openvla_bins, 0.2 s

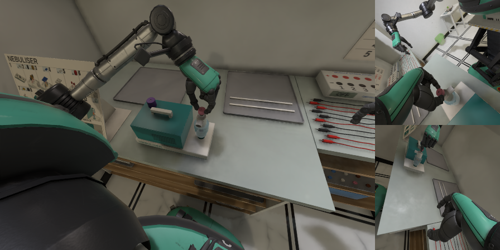R 421 9 307, 7 63 78, -63 -58 52, 40, tips 15 8 124, 15 84 125, 7 43 74, -10 41 66, -21 39 60. L 42 -48 408, 6 63 77, -85 -38 37, 7, tips 15 -31 124, 16 -62 125, 6 -45 63, -10 -42 56, -22 -42 51. Base. Head 31 46. Camera 1292, -6 -62 -78

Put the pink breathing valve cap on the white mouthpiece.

128 128 128 128 128 128 108 128 128 128 128 128 128 128 128 128 128 128 128 128 128 128 128 130 131 128 128 128 0 128 128 128 128 128 128 128 128 128 128 128 128 128 128 128 128 128 128 128 128
